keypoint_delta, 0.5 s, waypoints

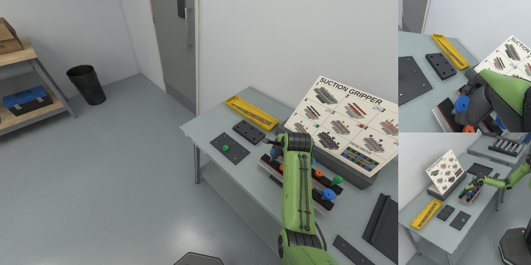R 332 589 410, 0 100 -1, 44 0 90, 32, tips 15 22 125, 23 68 126, 6 69 126, -10 42 56. Base. Camera 1598, 0 74 67, 100 0 0

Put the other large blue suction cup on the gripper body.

R500509500507499514494499487t501515496i499493498m500492498r500500501 B500500500
